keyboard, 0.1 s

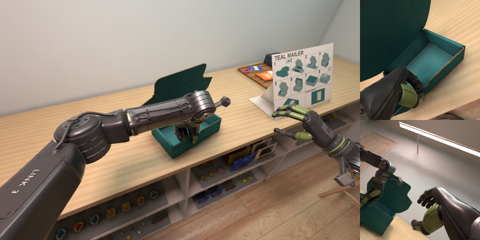R 319 363 373, -65 43 63, -30 -90 30, 44, tips 14 17 124, 21 77 125, 4 77 125, -12 77 122, -27 80 109. L 45 481 403, 10 97 -20, 45 -22 -86, 0, tips 15 -36 124, 20 -52 125, 5 -49 122, -12 -47 120, -28 -51 109. Base. Head -6 43. Camera 1385, 0 68 73, 100 0 0

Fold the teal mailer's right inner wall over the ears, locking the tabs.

L> r1 z9 thumb 0 5 0 index 0 -4 0 middle -1 -5 1 ring 0 -8 1 little 0 -6 0
